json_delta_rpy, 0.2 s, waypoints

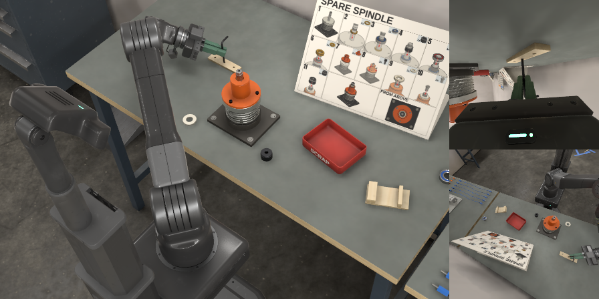R 613 330 57, 49 -78 -38, 85 53 0, 4. Base. Camera -405 -671 1349, 43 45 -78, 64 -77 -9

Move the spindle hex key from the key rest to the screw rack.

{"arm": {"position": {"x": -0.1, "y": -0.1, "z": 0.7}, "rotation": {"roll": 0.3, "pitch": 0.0, "yaw": 0.5}, "grip": 0.35}, "base": {"forward": 0.1, "left": 0.1, "turn_left": 0.0}}
